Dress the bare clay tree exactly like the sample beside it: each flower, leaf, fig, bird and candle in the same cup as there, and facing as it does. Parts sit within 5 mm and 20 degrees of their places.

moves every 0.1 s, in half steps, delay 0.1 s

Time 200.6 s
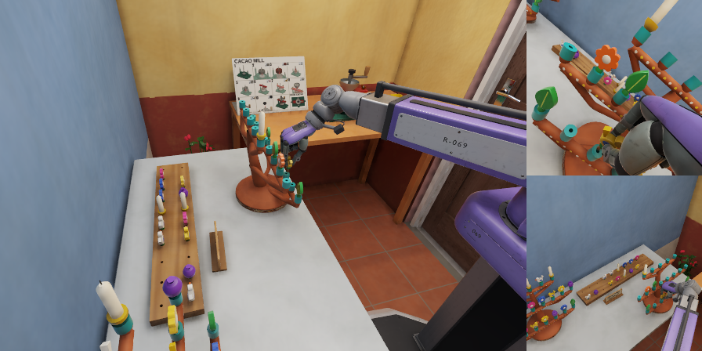C536 R527623438493600498403493475000t516539621i516563622m507532570r492529564l483531556e572572430

R499498498
hold
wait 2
R500502500
R498504504
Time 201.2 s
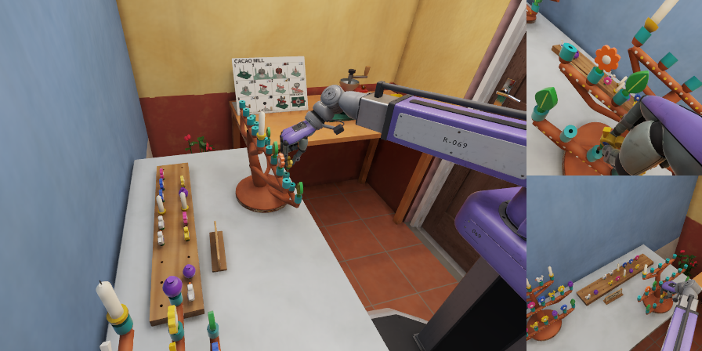C536 R527623438493600498403493475000t516539621i516563622m507532570r492529564l483531556e572572430

R497506507
R498508504
R498512501
R500512500
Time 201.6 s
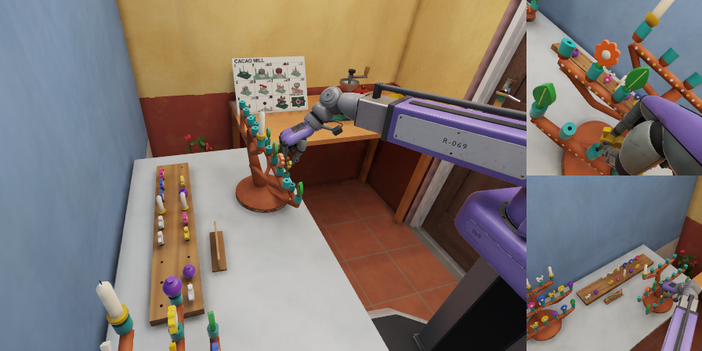C536 R526624439493600498403493475000t516539621i516563622m507532570r492529564l483531556e572574431

R502512499
R502510499
R499510498
R499510498
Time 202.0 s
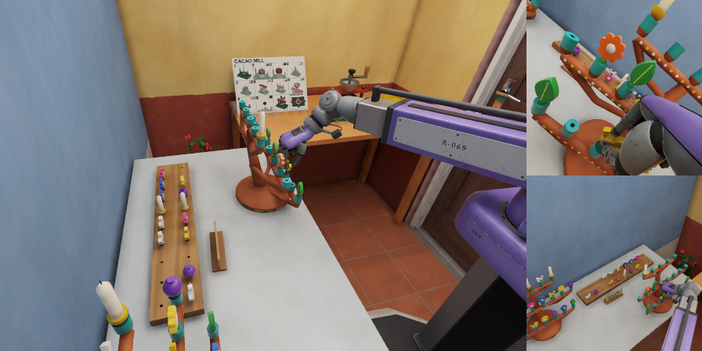C536 R526627439493600498403493475000t516539621i516563622m507532570r492529564l483531556e572576431

R502508499
R502504499
hold
Rt502511496
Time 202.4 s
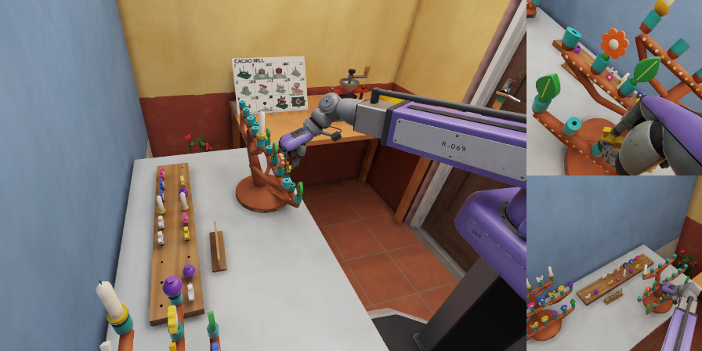C536 R526629439493600498403493475000t516539621i516563622m507532570r492529564l483531556e572577431

hold
Rt502509497i501490498
R500500500t500504499i500496500r500500499
R498502501t499500500i500501500r500500501l501500500
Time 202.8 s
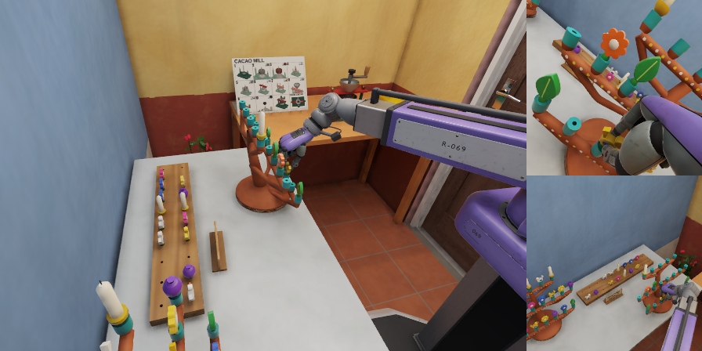C536 R526629439493600498403493475000t516539621i516563622m507532570r492529564l483531556e572577431

Rt500500499r499500500l499500500
Rt500499499i500501500r500500499l499500500
Rt500499500i500501500r500500499l500500501
Rt500497500i500503500l501500500
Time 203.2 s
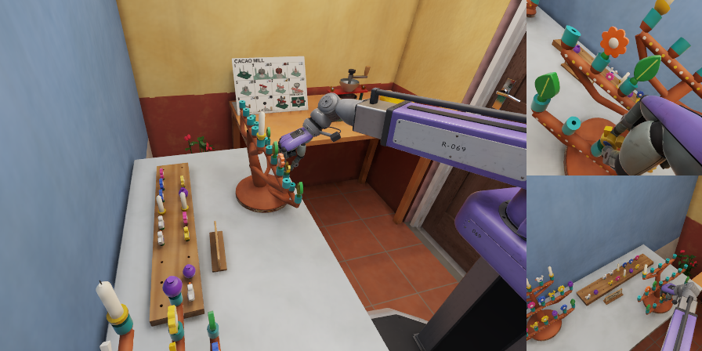C536 R526629439493600498403493475000t516537621i516565623m507532570r492528564l482531556e571578431

R499490498t500491500i500507500m500500503r500500503l500500502
R497480500t499487500i499509500m500502510r500501506l500500507
R499468498t499485501i499511500m500502508l500500510
R500460497t499486501i499511500m500501505r499502509l500499508
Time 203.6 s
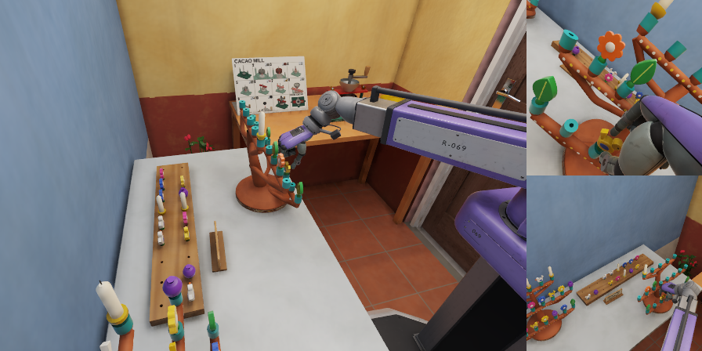C536 R526626439493600498403493475014t515525621i515575623m507533578r492529570l483531562e571575431

R507450503506500501500t500491501i499507500m500501506l500501506
R513444508512502503500i500502500m500501506r500501503l500502505
R515432511518504504500i500499500r500501502l500502504
R510424510518506504500i500498500m499501503r500501502
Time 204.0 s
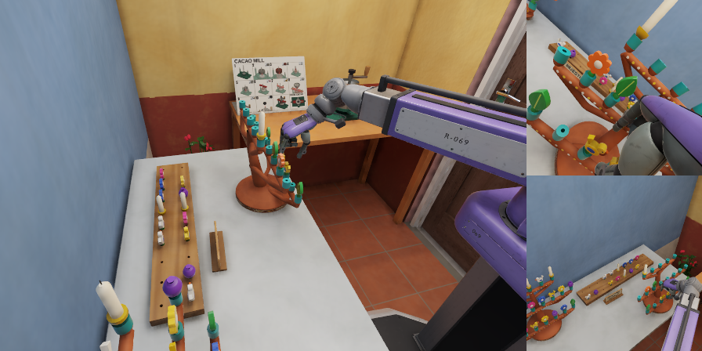C536 R527616440492600504403493475027t515516622i515581623m507534583r492531576l482532568e573568430

R489418505510510503500m499501502
R464416498498514501500m500501502
R441416493493518500500m500502502l500500501
R427422488488520501500
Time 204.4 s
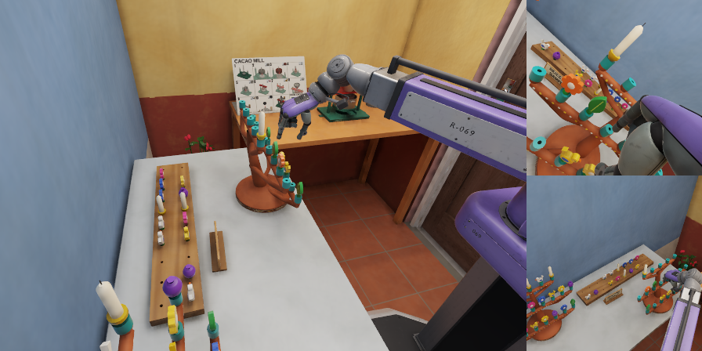C536 R523599441491599509402493483027t515516622i515580623m506535586r491532578l482532570e573555426

R416430486486522500500
R412438487487524502500
R406448486491528504500
R402458484496530505500
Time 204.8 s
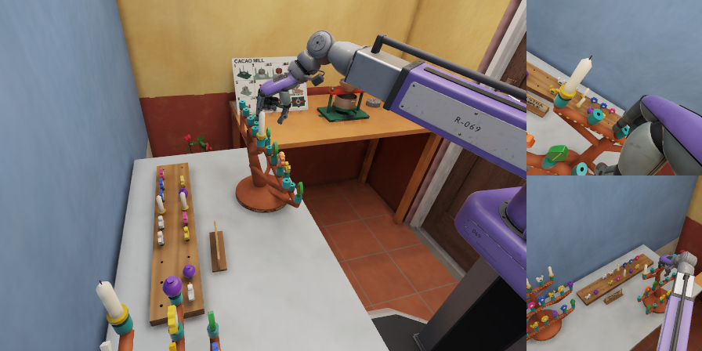C536 R503584438491600501400491503028t515516622i515580623m506537587r491532578l482532570e554541424

R403480481498532504500
R404498476501534504500
R412520470501534504500
R422534463502532503500
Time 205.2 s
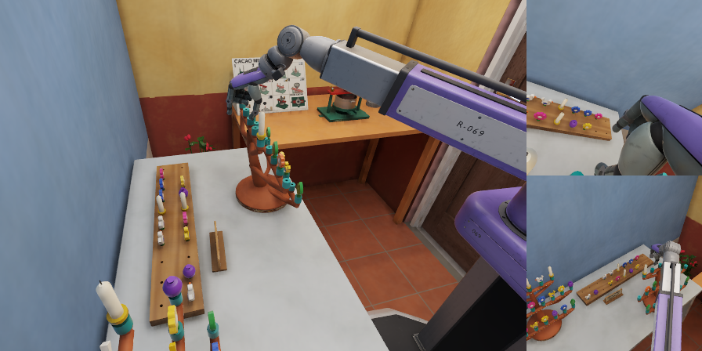C536 R483583434490599502404490526027t515516622i515580623m506537587r491532578l482532570e537540416

R424546459502532503500
R424554456503530505500
R426562459503530505500
R429566462502530503500
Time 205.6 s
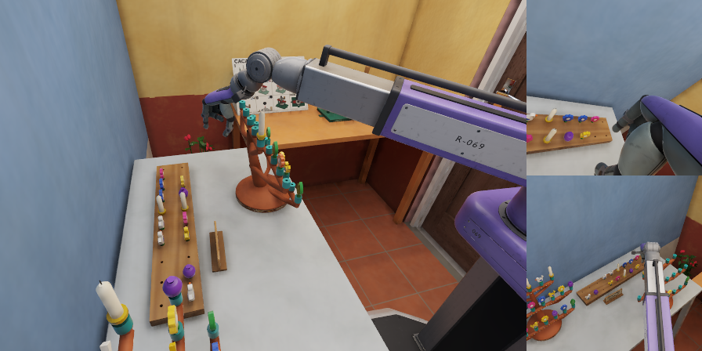C536 R469592427489599505411488544027t515516622i515580623m506537587r491532578l482532570e526547406

R429574472502528503500
R428582485502526503500
R436592499501524502500
R445594512501520502500
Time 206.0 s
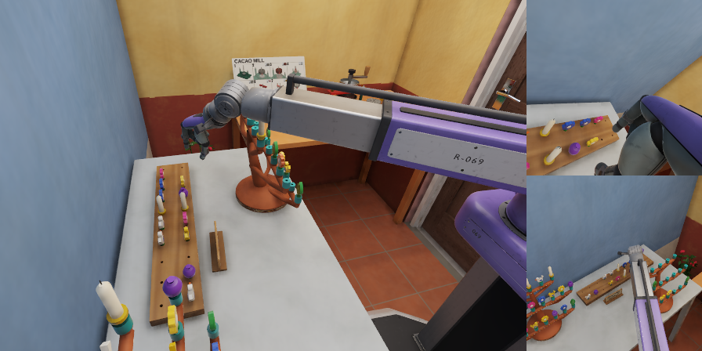C536 R454607422489599508422486561027t515516622i515580623m506537587r491532578l482532570e509560396

R455598523501516502500
R459600529503512500500
R464594533503508500500
R469582532
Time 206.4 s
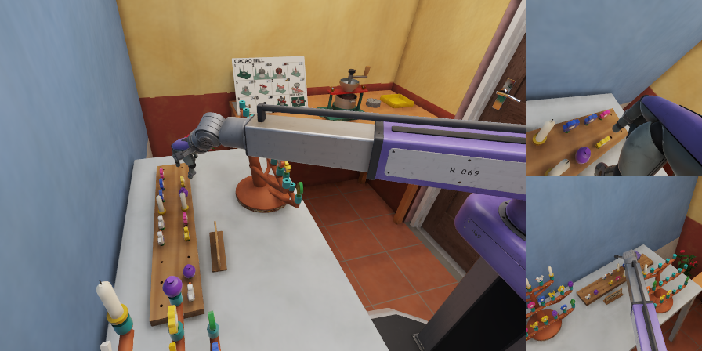C536 R444627427489599510429485569027t515516622i515580623m506537587r491532578l482532570e497577397

R480568527
R487558519
R494540512
R499526508
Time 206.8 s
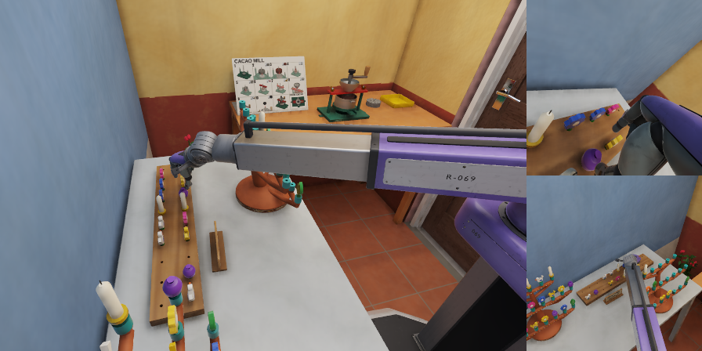C536 R439641432489599511430485569027t515516622i515580623m506537587r491532578l482532570e491590401

R501510504
R501502502
hold
hold
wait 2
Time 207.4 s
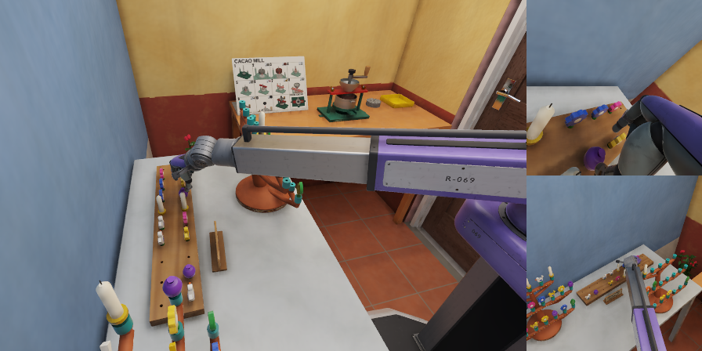C536 R439644433489599511430484569027t515516622i515580623m506537587r491532578l482532570e490594402

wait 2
R505510497t500502500i500497500
R505524494t500504500i500495500
R505534494
R504532495i500495500
R505524497i500495500
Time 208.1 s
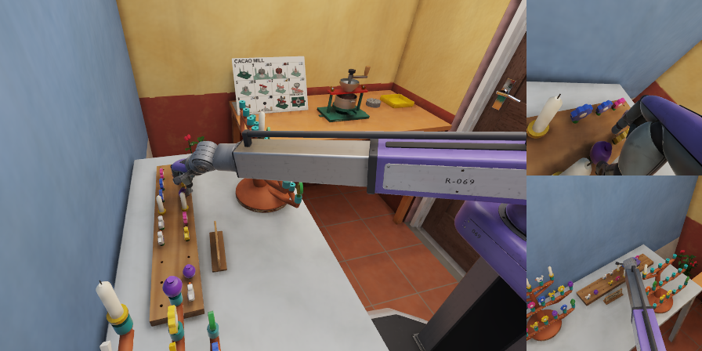C536 R439648432489599511430484569022t515519622i515576623m506537587r491532578l482532570e490598402

R504516499t500501500i500495500
Rt500504500i500494500
Rt500505500i500494500
R502498499t500506499i500494499
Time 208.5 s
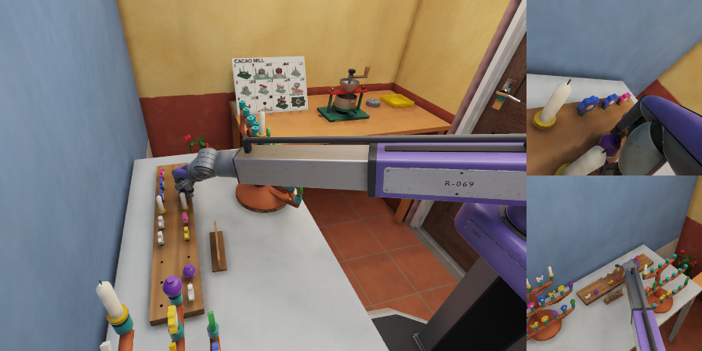C536 R440653432489599511430484569018t515520622i515569623m506537587r491532578l482532570e491601401

R502498499t500506499i500495499
Rt500504499
Rt501509498i501491499m500498497r500499496l501500498
Rt501515496i502485497m500498496l502499496
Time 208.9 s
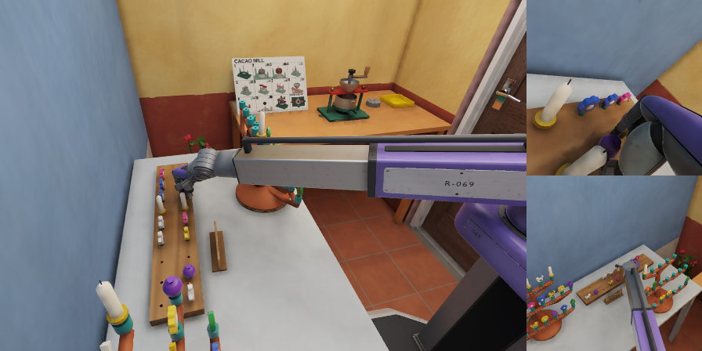C536 R440653432489599511430484569012t515524622i515566623m506537587r491532578l482532570e491601401

Rt501516495i502484496m500498496r500499496
Rt502517495i503484496m500498496r500499496l502499496
Rm500498496r500499496l501499496
Rm501499496r500499496l501499496
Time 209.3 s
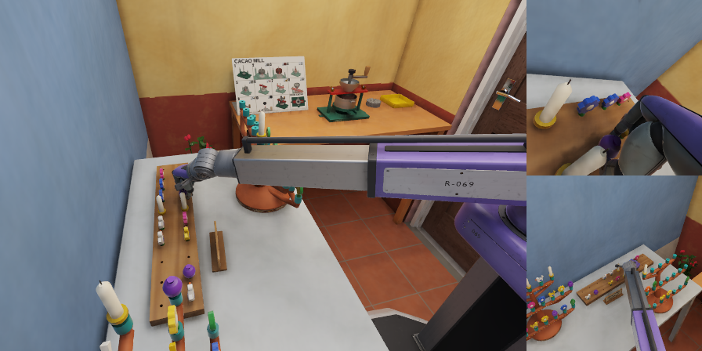C536 R440653432489599511430484569010t515525622i515565622m506534583r492531574l483531566e491601401

Rm501499496r500499496l501499496
Rm500499496r500499496l501500497
R502492499m500499496r500499496
R502484499m500499496r500499496l500500498
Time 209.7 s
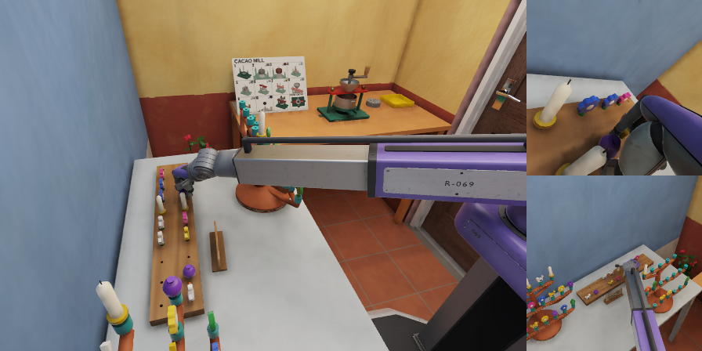C536 R440653432489599511430484569009t515525622i517565623m507533577r492529569l484530560e491601401

R502474499m500499496r500499496l500501498
R503468498
R508458494m500500497r500500497l500501499
R515444487
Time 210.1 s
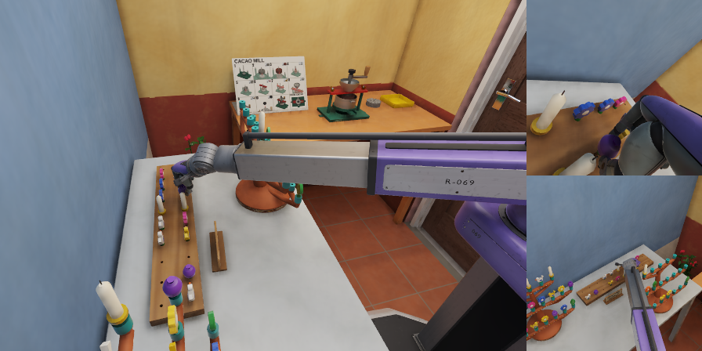C536 R440648431489599511430484569008t515525622i517564623m507532573r492528566l483531557e491598401

R524428478
R533416471t503517495m500501498r500501498
R543406471
R554404476499500498500
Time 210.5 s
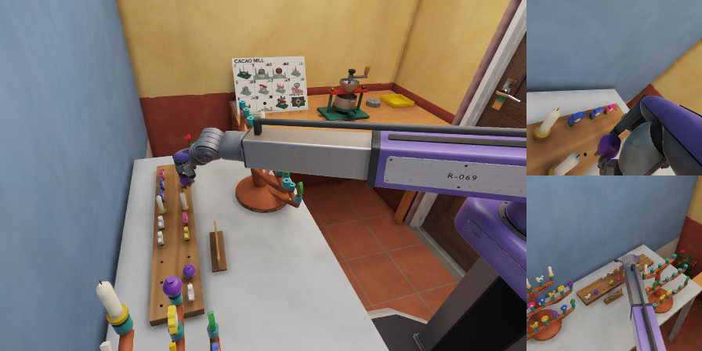C536 R446630426489599511430484569009t515525622i517564623m507533570r492529564l483531556e498582396

R560402481
R562398487
R565398498
R569400514499500498500
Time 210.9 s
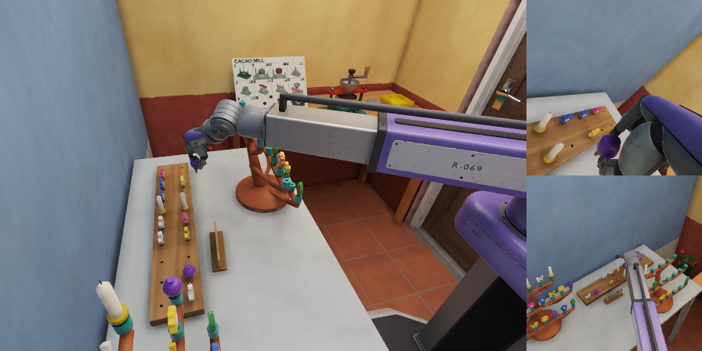C536 R457612423489599511430485569009t516525622i517564623m507533570r492529564l483531556e507568393

R571408528
R574414535499502498500
R581422538
R585426540499500498500
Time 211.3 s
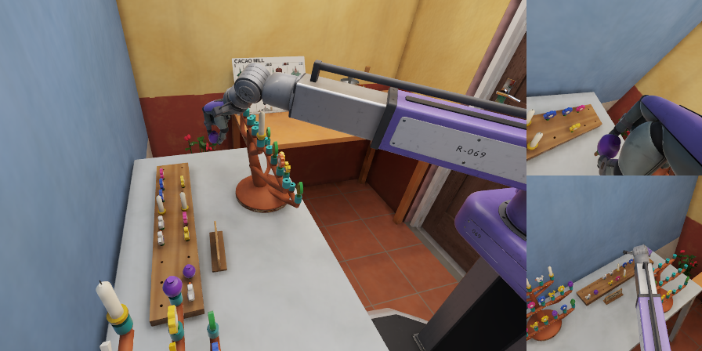C536 R472594428490599510430486570009t516525622i517564623m507533570r492529564l483531556e521552396

R591430538499500498500
R593436534498500497500
R592452532
R581474531499502498500
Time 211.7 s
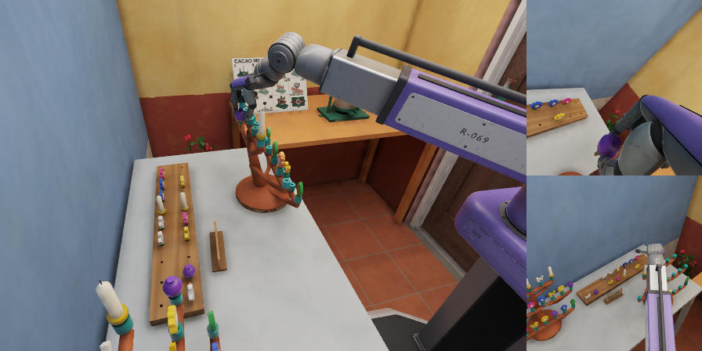C536 R493579436491599509430487570009t516525622i517564623m507533570r492529564l483531556e541538403

R572506535499502498500
R566538544
R560566553499500498500t503516495i501485496
R552582556
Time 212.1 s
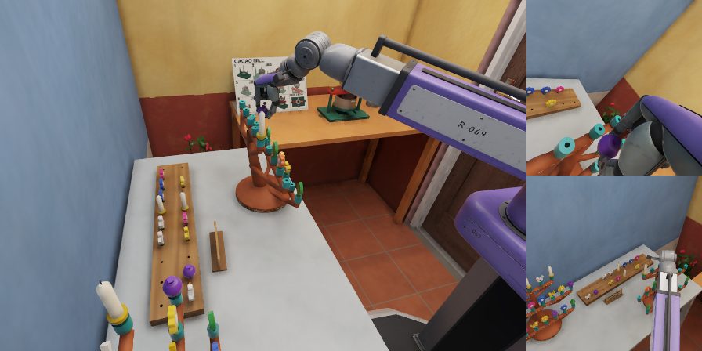C536 R505584443491599508430488570009t516525622i517564623m507533570r492529564l483531556e551541407

R543590560499502498500
R537590562
R530588562500500497500
R524584557
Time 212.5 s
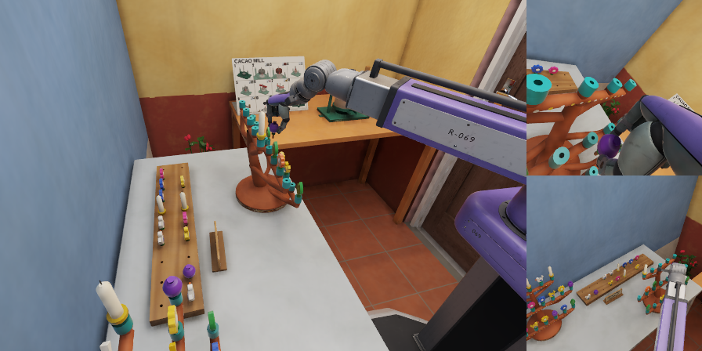C536 R515605457492599507430489571009t517525622i515564622m507533570r492529564l483531556e560559420

R515576546
R512568533
R508552521500502500500
R503536510
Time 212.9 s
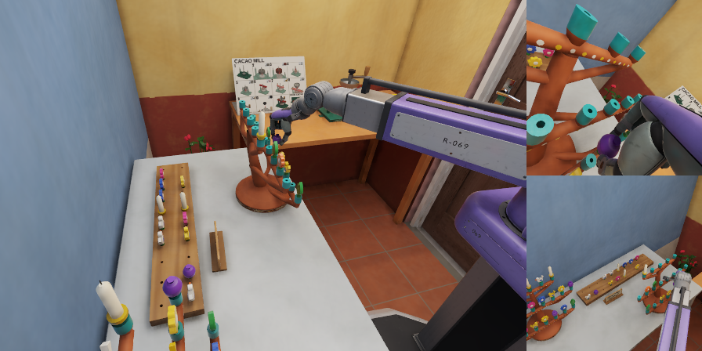C536 R517619465493599507430490571009t517525622i515564622m507533570r492529564l483531556e561570427

R501520504t500516496
R501508502
hold
hold
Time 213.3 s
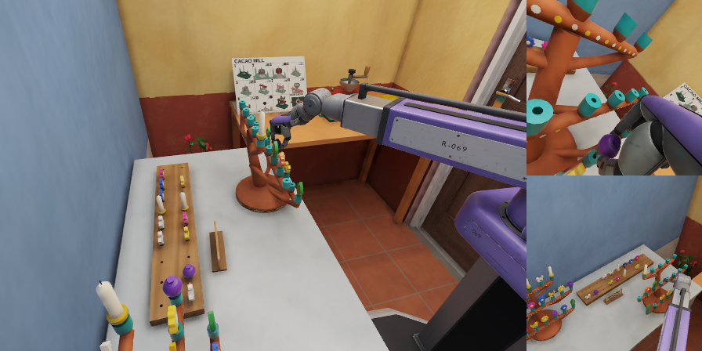C536 R517622466493599507430490571009t516525622i515564622m507533570r492529564l483531556e561573428

hold
R503498498
R505498497
R503502498
R502508499
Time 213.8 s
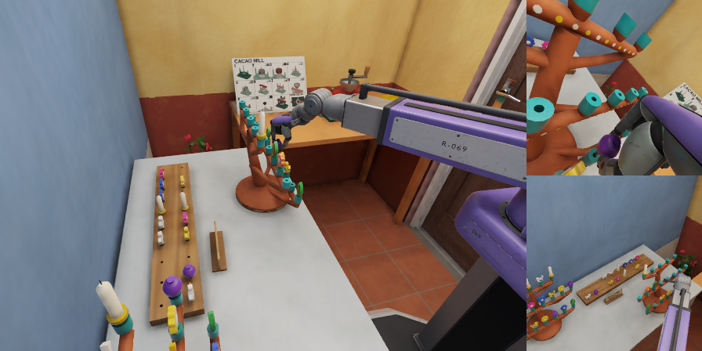C536 R518622466493599507431490571009t516525622i515564622m507533570r492529564l483531556e561573427

R502510499
R502510499
R502510499
R500512500
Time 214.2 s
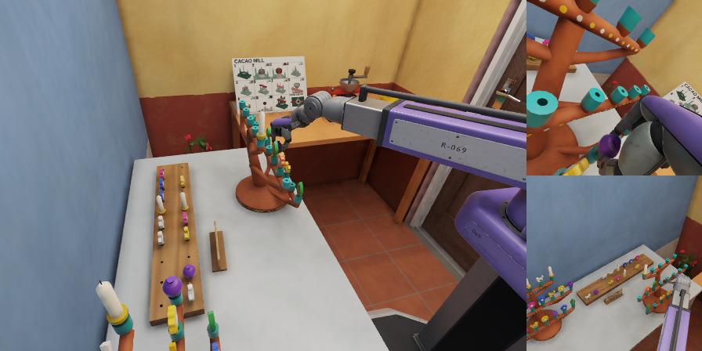C536 R518624466493599507431490571009t516525622i515564622m507533570r492529564l483531556e562575427

R502512499
R502506499
hold
hold
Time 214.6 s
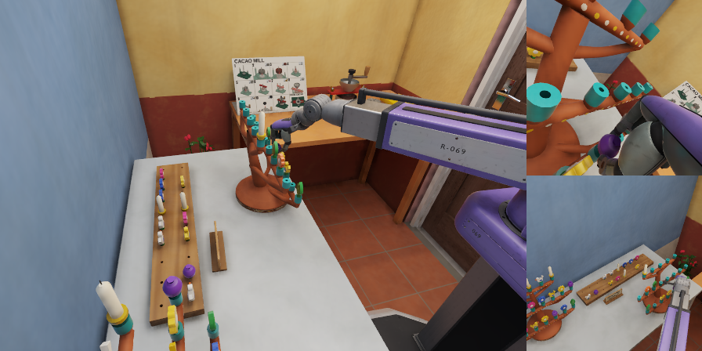C536 R518627466493599507431490571008t516525622i515565622m507533570r492529564l483531556e562576427

R502500499t500510497i501490498
Rt500502500i500498500r500500499
Rt500499500i500501500r500500501
Rr499500500
R500500500t500499500r500500499
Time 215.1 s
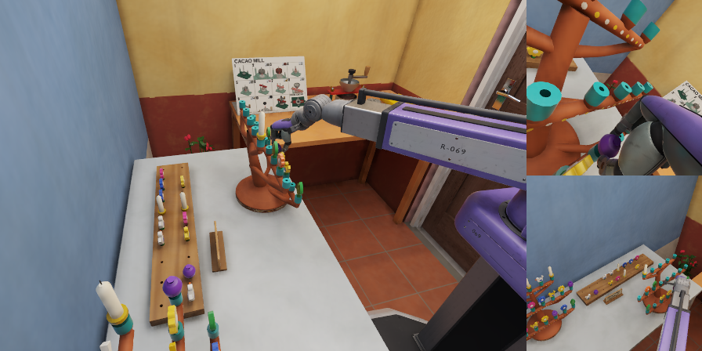C536 R518627466493599507431490571010t516524622i515567623m507533570r492529564l483531556e562577427

R500498500t500499500i500501500r500500499
R499490498t500496500i500504500
R500480497t500493499i500510500m500502505r500500503l500500502
R502470496i500510500m500501510l500500509
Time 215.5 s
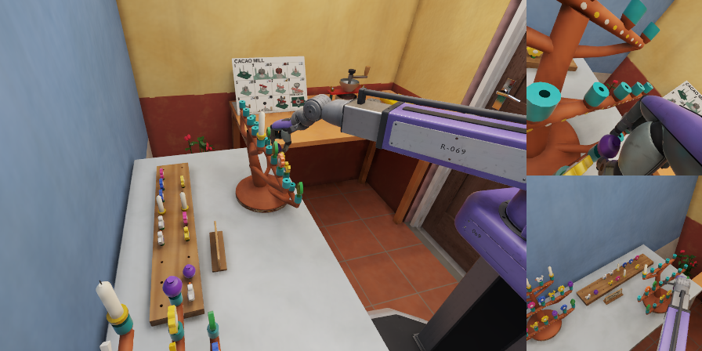C536 R518626466493599507431490571013t516522622i515568623m507533570r492529565l483531557e561576427

R502466496m499502512r499501509l500500506
R502476496i500503500m500501506l500501508
R502490499m500501503l500501505
Ri500501500m500501503r500501503l499501504
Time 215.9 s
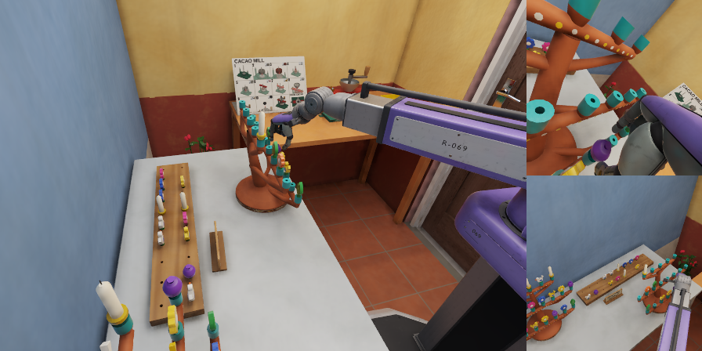C536 R518621465493599507431490571025t516516622i515578623m506534581r492530573l483531564e562572427

Rr500501503l500501502
Rm500501503l500501502
Rt499500500m500501503l500501503
Rl500500503
R499500498l500500501
Rl500500501
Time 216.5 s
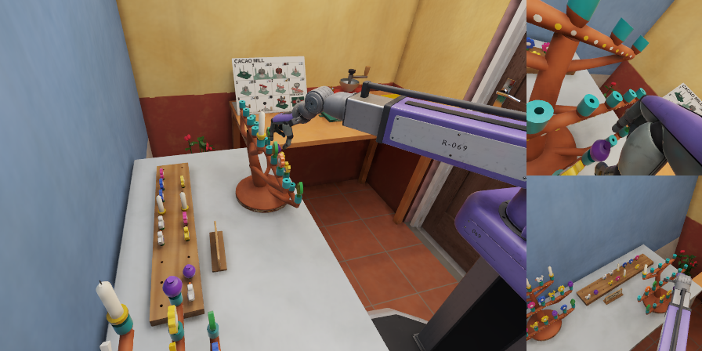C536 R518621465493599507431490571026t515516622i515579623m507536586r492531578l482532570e562572427

hold
hold
R506486491t500502500i499495500m500500501
R508472480t500506500i499494500
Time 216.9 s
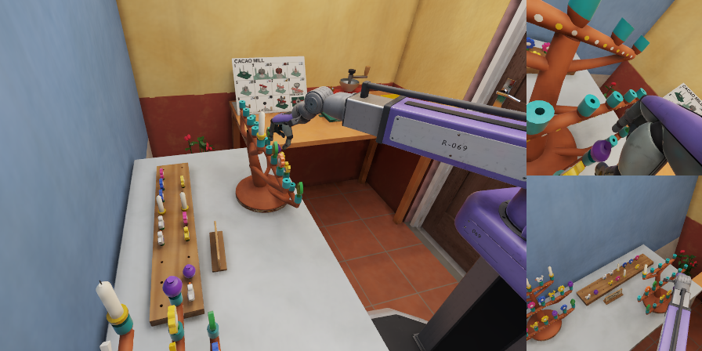C536 R518621465493599507431490571026t515516622i515579623m507536586r492531578l482532570e562572427

R509460461t500509500i500494500
R509452447500504500500t500502500i500496500
R509444430499514498500t500501500i500497500
R507444421496524498500t500502500i500498500
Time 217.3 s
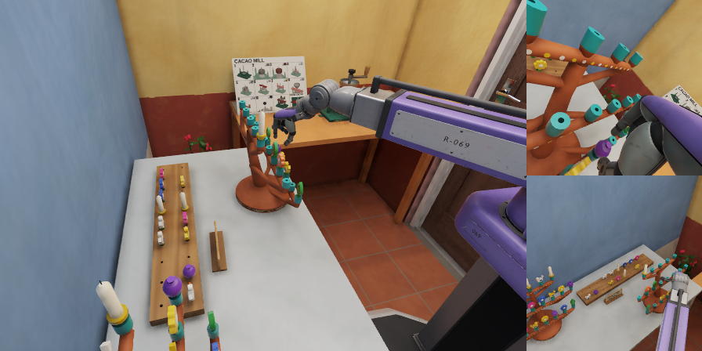C536 R520612457493599508432490573017t515522622i515572623m507536587r492531578l482532570e564566420

R507448417495530496500
R507452421495534496500t501503500i501497500m500500499l501500500
R505456425495534496500t500500501i500501500m499500500l501500501
R506460429495534496500t500502500i500499500
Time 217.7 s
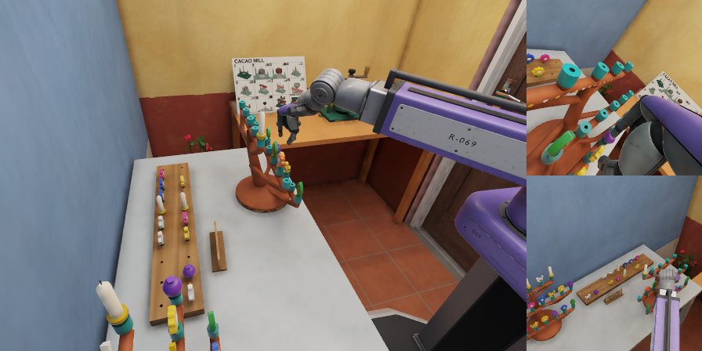C536 R521602440496600506449493586013t515525622i515569623m507536587r492531578l482532570e562556403

R503464429495536496500t501508498i501493499m500499498r500500498l501500499
R499468430495536496500t500503499i500499500m501500500r499500500l500501500
R494472430495536496500t500498500i500502500m500501500l500500501
R487476431493538497500m500501501
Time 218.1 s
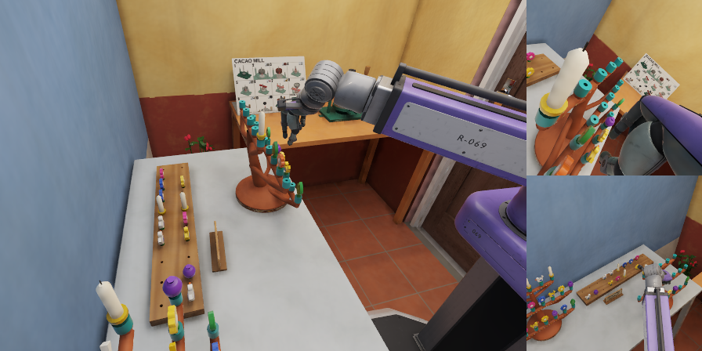C536 R522594423499600503475497597009t515528621i516568623m507536586r491531578l482532570e555548386

R480484428492540499500i499502500
R475492424492542499500r500500499
R467504420492548499500
R459516419492552499500
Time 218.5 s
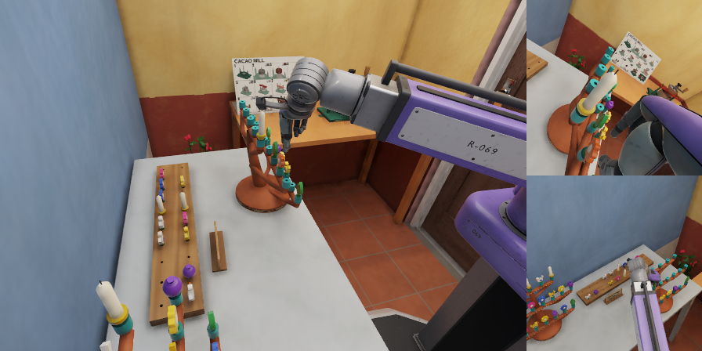C536 R518592410499600499501501600013t515525622i515570623m506537587r491531578l481532571e547546377

R451534417490556500500
R446546418490556503500
R443556418490556503500
R441562417491554501500
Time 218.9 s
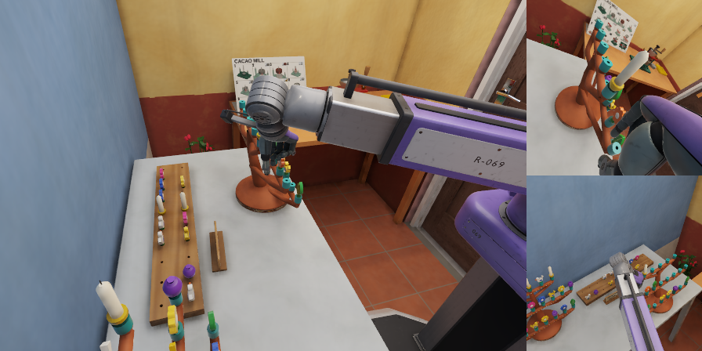C536 R506601391496600493544508589013t515525622i515570623m506537587r491531578l481532571e524551364

R438564421492552503500
R434564422491550504500
R434564422491546504500
R434564422493544505500
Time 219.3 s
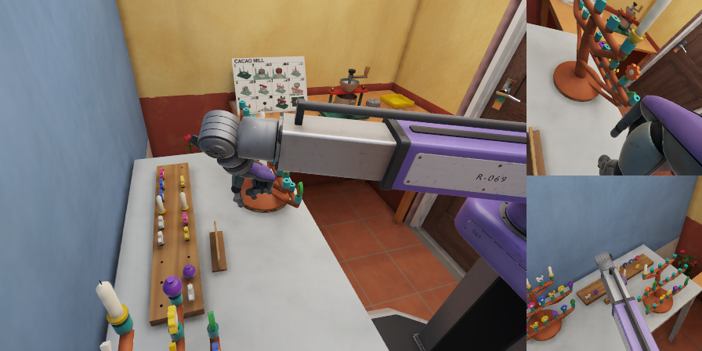C536 R494612376491599492569512571013t515525622i515570623m506537587r491531578l481532571e510558358

R436566421495544506500
R437566422495544506500
R435568419495542506500
R433568420495538506500
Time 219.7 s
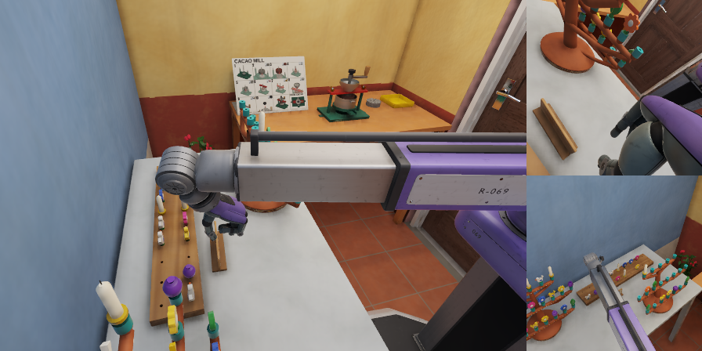C536 R481626360485599493587517546013t515525622i515570623m506537587r491531578l481532571e493569349

R439560425495530506500
R446552435495524503500
R457544447497514502500
R469538461
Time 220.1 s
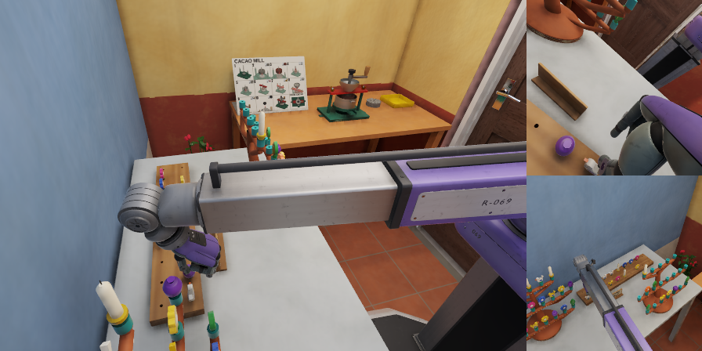C536 R468638346481598495594520527013t515525622i515570623m506537587r491531578l481532571e479579339

R483532476
R491524487
R498514497
R500504500498500501500
